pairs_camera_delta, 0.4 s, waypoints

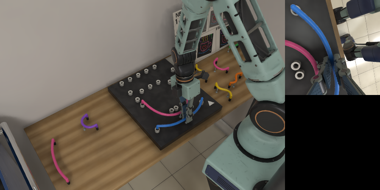R 177 85 1081, 14 79 60, 57 43 -70, 9. Base. Camera 1695, 0 -67 -75

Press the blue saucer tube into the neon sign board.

position x=+1 y=+8 z=+8 rotation rx=+0.0 ry=+0.1 rz=-0.1 grip=-1 | base forward=+0 left=+0 turn_left=+0.0
